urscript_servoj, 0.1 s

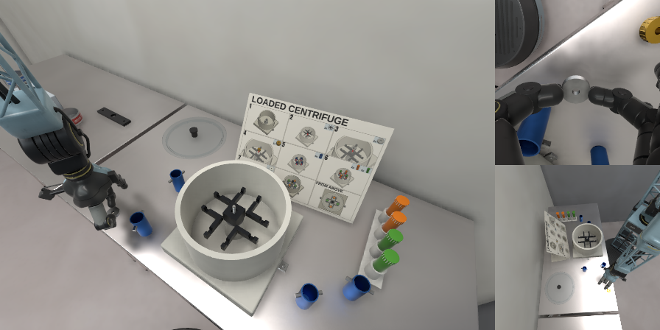R joints -3 42 3 131 -15 8 9, 526 41 54, 0 0 -100, 98 17 0, 27, tips 0 -28 158, 30 99 174, 0 23 161, -30 95 176. Torso joints 580. Camera 111 -277 640, 66 -13 -74, -18 -98 1
servoj([-0.0503, 0.7315, 0.0446, 2.2814, -0.2550, 0.1335, 0.1622])
rq_move(209)
set_thumb([0.000, -0.028, 0.158])
set_index([0.030, 0.099, 0.174])
set_middle([0.000, 0.023, 0.161])
set_ring([-0.030, 0.095, 0.176])
set_torso([0.580])

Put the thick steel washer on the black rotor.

servoj([-0.0456, 0.7159, 0.0498, 2.2860, -0.2540, 0.1442, 0.1605])
rq_move(233)
set_thumb([0.000, -0.024, 0.156])
set_index([0.030, 0.097, 0.176])
set_middle([0.000, 0.015, 0.157])
